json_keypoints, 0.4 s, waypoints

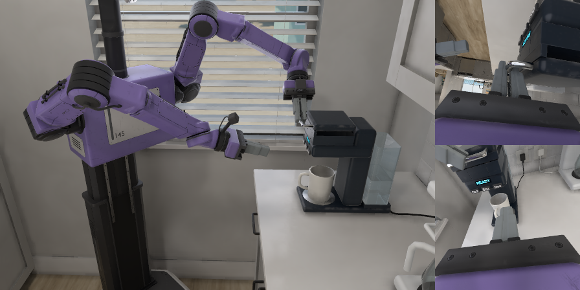R 485 228 239, 58 76 -30, 78 -63 -8, 0. L 504 376 311, 52 -49 -70, 70 72 1, 9. Camera 1081 -520 727, -66 61 -44, 68 73 0
{"right": {"points": [415.8, 137.5, 275.3, 477.6, 234.6, 240.1, 493.1, 222.1, 238.4]}, "left": {"points": [441.2, 435.0, 395.0, 513.8, 386.7, 311.3, 493.3, 365.5, 310.9]}}

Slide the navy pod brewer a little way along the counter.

{"right": {"points": [425.3, 156.6, 262.0, 470.8, 263.6, 230.7, 488.5, 254.2, 230.7]}, "left": {"points": [441.8, 430.1, 392.8, 508.3, 376.5, 307.9, 493.8, 362.3, 308.0]}}
